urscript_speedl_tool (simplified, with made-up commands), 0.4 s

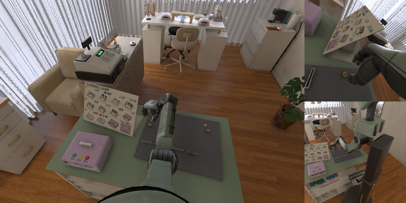R -15 802 631, -3 100 0, -75 -2 66, 51, tips 20 21 149, 30 91 150, 8 91 150, -13 48 80. Base. Camera 921, 0 72 70, 100 0 0

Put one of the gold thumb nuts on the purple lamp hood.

speedl(in_tool([-0.003, -0.001, 0.112, 0.00, 0.00, 0.00]), a=5)
rq_move(141)
set_thumb([0.000, 0.000, 0.000])
set_index([0.000, 0.000, 0.000])
set_middle([0.000, 0.000, 0.000])
set_ring([0.000, 0.000, 0.000])
set_base([0.000, 0.000, 0.000])
